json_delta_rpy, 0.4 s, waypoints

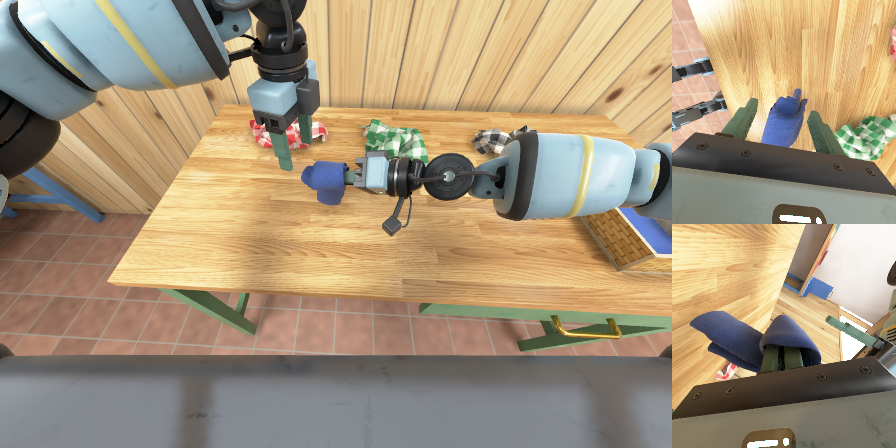R 523 18 946, 29 92 -27, -54 39 74, 4. L 540 71 999, 0 0 -100, 93 -36 0, 70. Base. Head 0 55. Camera 203 0 1249, 57 0 -82, 0 -100 0

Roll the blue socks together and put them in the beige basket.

{"right": {"position": {"x": 0.0, "y": -1.0, "z": 0.2}, "rotation": {"roll": -14.9, "pitch": -31.3, "yaw": 14.0}, "grip": 0.02}, "left": {"position": {"x": 0.1, "y": -0.2, "z": -0.1}}, "base": {"forward": 0.0, "left": -0.1, "turn_left": 0.0}}
